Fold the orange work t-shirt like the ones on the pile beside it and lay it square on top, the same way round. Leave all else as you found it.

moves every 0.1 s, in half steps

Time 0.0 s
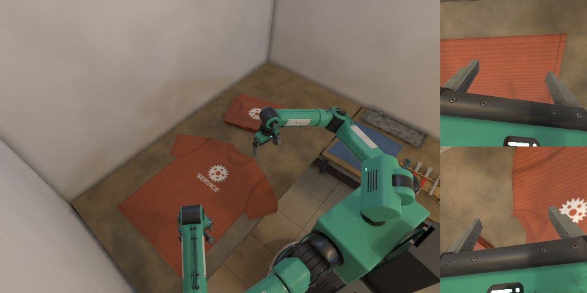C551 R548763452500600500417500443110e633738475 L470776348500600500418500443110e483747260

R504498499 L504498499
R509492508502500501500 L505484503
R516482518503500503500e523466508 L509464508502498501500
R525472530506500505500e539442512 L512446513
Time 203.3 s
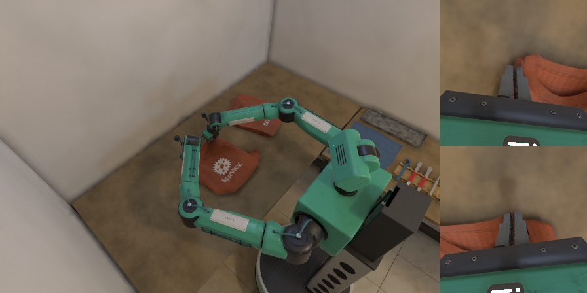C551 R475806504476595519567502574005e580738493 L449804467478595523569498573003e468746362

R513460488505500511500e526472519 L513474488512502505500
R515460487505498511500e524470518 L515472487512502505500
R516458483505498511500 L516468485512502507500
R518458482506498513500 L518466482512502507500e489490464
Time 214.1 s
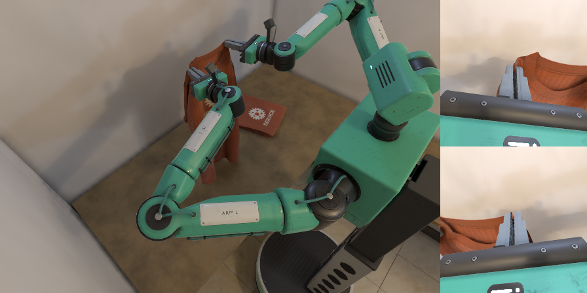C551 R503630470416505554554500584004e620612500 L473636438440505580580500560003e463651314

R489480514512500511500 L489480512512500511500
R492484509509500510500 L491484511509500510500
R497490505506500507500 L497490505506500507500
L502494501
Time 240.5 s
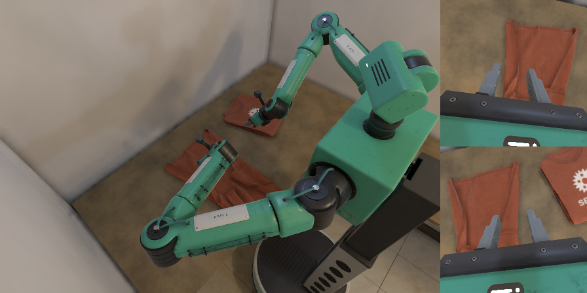C551 R526734472454578542567500574043e602642510 L474733416455579542568500573043e460675310

B541511501
B543512501
B539511500
B531508500
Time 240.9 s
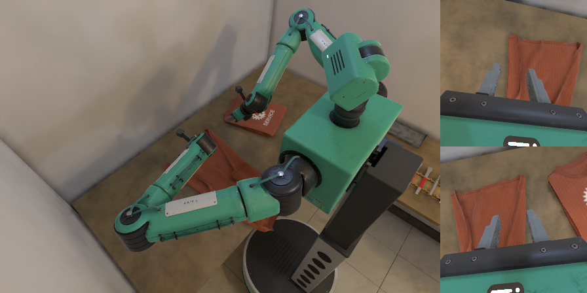C551 R507735481455579542567499574043e585642518 L455734425455579542568500573043e443675318

B519505500
hold
hold
hold
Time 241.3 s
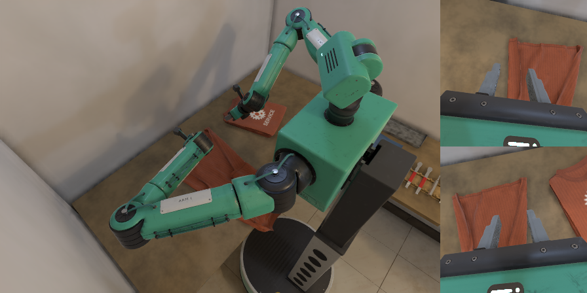C551 R506734482454579542567500574043e581642521 L454733425455579542568500573043e439675320

L501500502
hold
hold
hold
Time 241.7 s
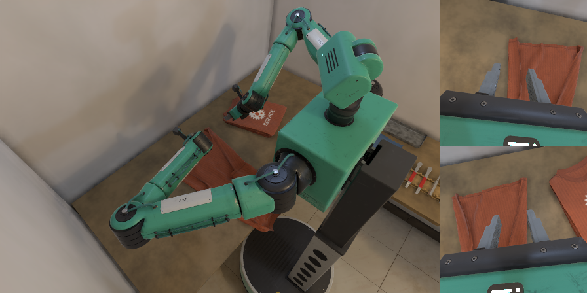C551 R505735482455579542567500574043e581642520 L453734426455579542568500573043e439675320

hold
hold
R502502499 L504502499
R501512502e500514500 L502512501e499514504
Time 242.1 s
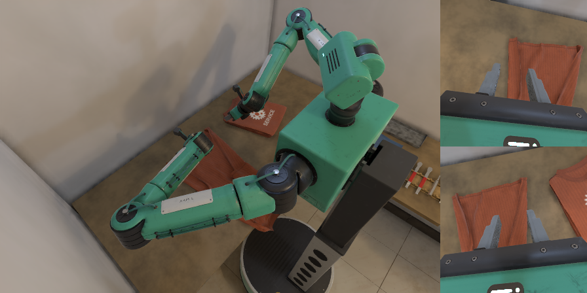C551 R506735482454579542567500574043e581642520 L454734426455579542568500573043e439675320

R502524501e500526500 L501522502e499524504
R504532499e500534500 L500530500e499534502
R504538499e500542500 L502538499e501542502
R504546499e498550501 L504548499e501548502
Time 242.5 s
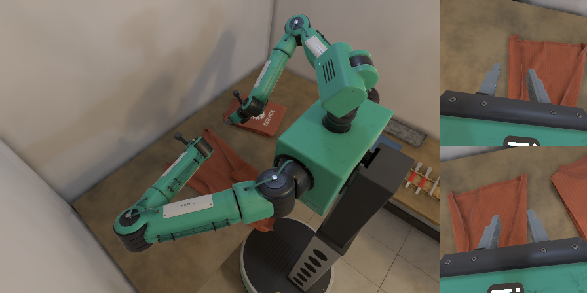C551 R506743482455579542567500574043e581649520 L453743426455579542568500573043e439682320

R502548499e498550501 L504548499e499544504
R502548499e498548501 L502546499e499544504
R502542499e500546500 L502540501e499544502
R504542499e500546500 L504542499e501546502
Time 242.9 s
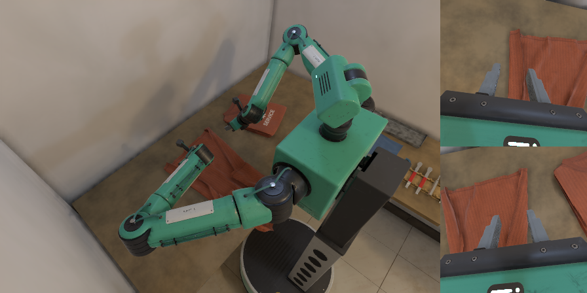C551 R506753482455579542567500574043e580660521 L453753426455579542568500573043e439692321

R504540499e500542500 L504538499e501544502
R504540499e500542500 L502538499e501542502
R502536499e500542500 L502536499e499540502
R502540499e500544500 L502540499e499542502
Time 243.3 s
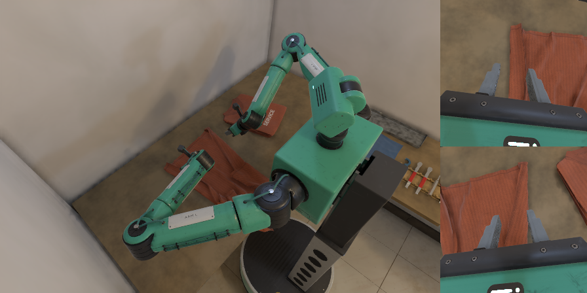C551 R506762482455579542567500574043e580669521 L454762426455579542568500573043e439701320

R502544501e500548500 L502544499e499546502
R502546499e500548500 L502544499e499546502
R502542499e500546500 L502542501e499546502
R504542499e500546500 L504544499e499546502
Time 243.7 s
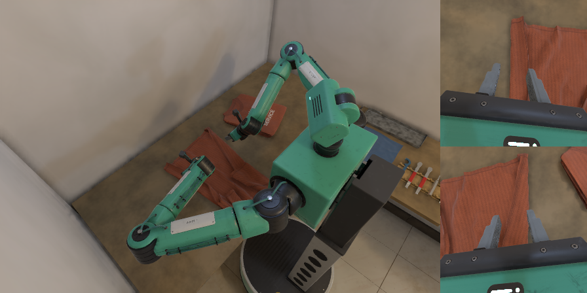C551 R506772482455579542567500574043e580679521 L453772426455579542568500573043e439711320

R504544499e500546500 L504544499e501546502
R502544499e500546500 L502542499e501546502
R502540499e500544500 L502540499e499544502
R502542499e500544500 L502540499e499544502
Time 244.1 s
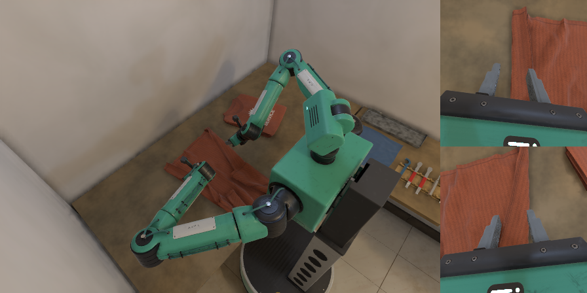C551 R506782482455579542567500574043e580688521 L453782426455579542568500573043e439720320

R502542499e500546500 L502542499e501546502
R502538501e502542501 L502538499e501542502
R504530501e504534501 L502530499e499536502
R504518499e502524499 L504518501e499526502
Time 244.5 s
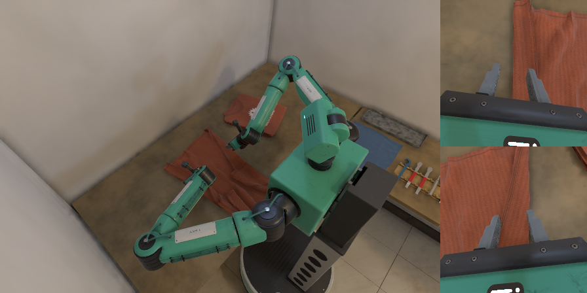C551 R506790482455579542567500574043e581697521 L453790426455579542568500573043e439729320

R502508499 L504508499
hold
hold
hold
hold
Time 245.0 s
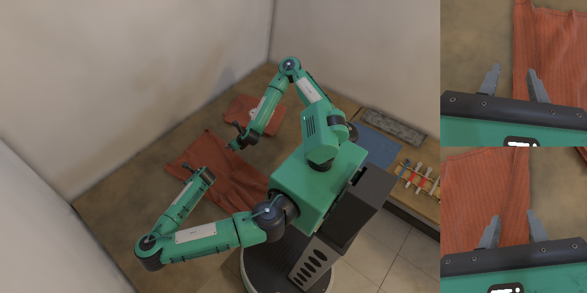C551 R506791482455579542567500574043e581698521 L454790426455579542568500573043e439731320

R493498512498500499503 L493498510498500499503
R483498526497500497507 L483498522497500497507
R475500536496500495500 L477498528496500495500
R471500542494500495505e506492500 L474500531494500495504
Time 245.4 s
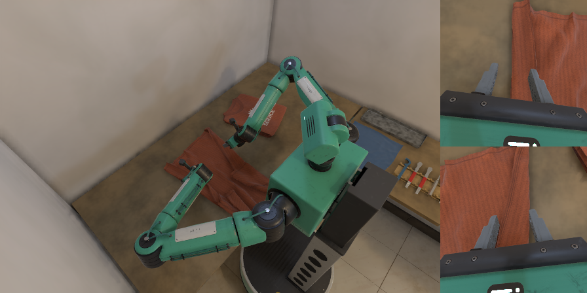C551 R502791487457581540567499574050e582698521 L450790429457581540568500573050e439730323

R468498547494500495500 L469498536494500495500
R468496549494500493504 L465498537494500493505
R465496552494500493500 L464498540494500493500
R463498552494500493505e495498497 L462498540494500493505
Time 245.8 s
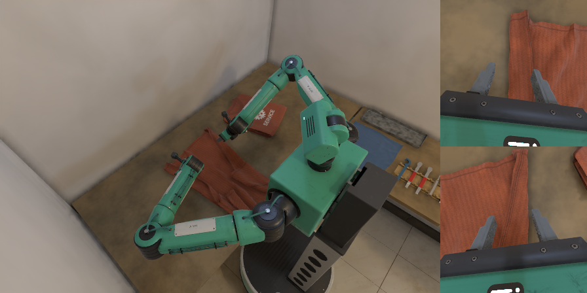C551 R494790498461584537567499574059e583697521 L442790438461585536568500573059e437729330

R462498555492500494500e490498495 L460498541494500493500
R460498555492500494504 L460496541494500493504
R463498552494502493500 L464496540494502493500
R465498552494500493504 L466498539494502493504
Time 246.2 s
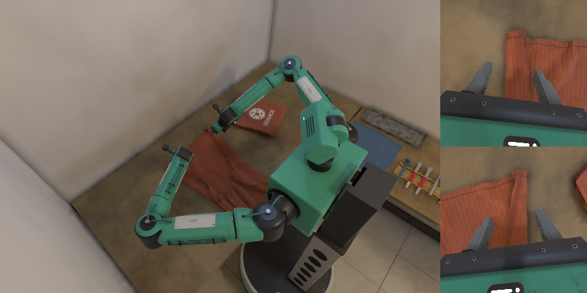C551 R485791510466588532568500574068e581697520 L433790447466588532568500573068e437728338

R468498549494500495500 L466498535494500495500
R471498544496500495503 L472496531494500495500
R475498534496500495500 L476496526496500495500
R479498529497500497500 L479498521497500497500e502496529
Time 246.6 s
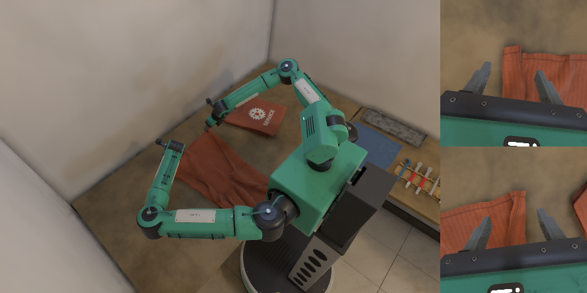C551 R478791519470591528567499574075e578701520 L426790454470591528569500573072e437728346

R490498517 L489500512e502496520
L499498504500500500505
R501498498 L504498499
R501496498
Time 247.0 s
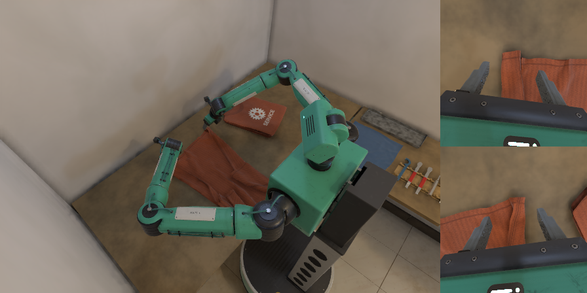C551 R476791522470591528567499574075e577701519 L424790455471591528569500573077e437727348

L502498499500500500497
hold
hold
hold
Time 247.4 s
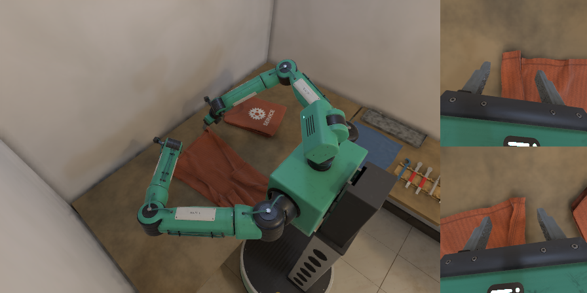C551 R476791522470591528567499574075e577701519 L424790455471592528569500573074e437727348

R501506504500500500503 L499506502
R501514510500500500495 L495514506501500502497
R498522513 L492522509501500502507
R498524515500500500495 L490524509
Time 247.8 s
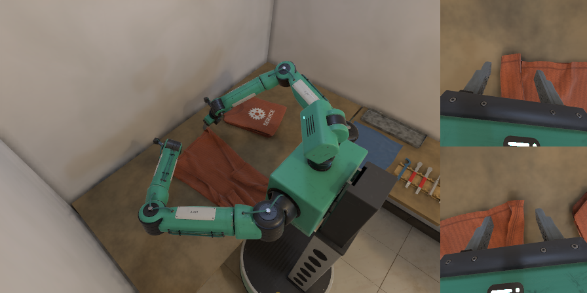C551 R476794524470591528567499574066e576703520 L423794457470591528569500573071e437728349

R498526513 L492528509
R498528513 L492530509500500500497
R497530511 L493530510500500500507
R498532509 L494530508
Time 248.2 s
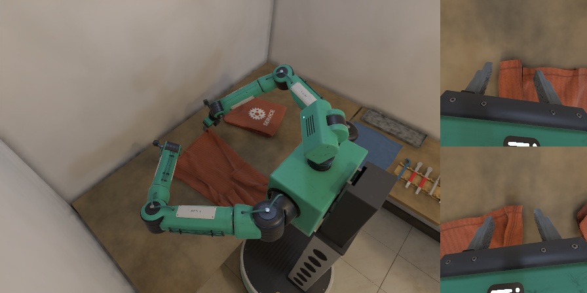C551 R475801527471591528567499574066e575708519 L421801459470591528569500573068e438732352

R497530505e486522494 L495530506
R497530505501500502503e483520492 L495528504
R497524503 L497524503e503510518
R498518501500500500487 L499518502500500500491
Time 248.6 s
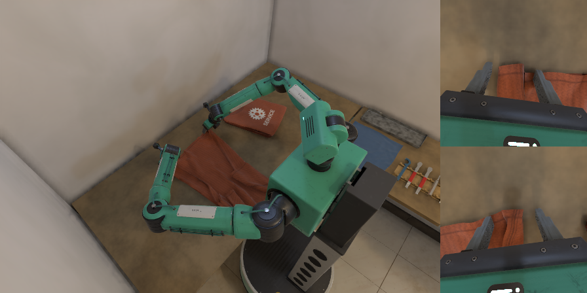C551 R473807528470591528567500574069e572712518 L419807460470591528569500573068e438735354

R502510501 L501508502
R504502501500500500482 L501502498500500500483
hold
R502498499500500500492 L499498496500500500490
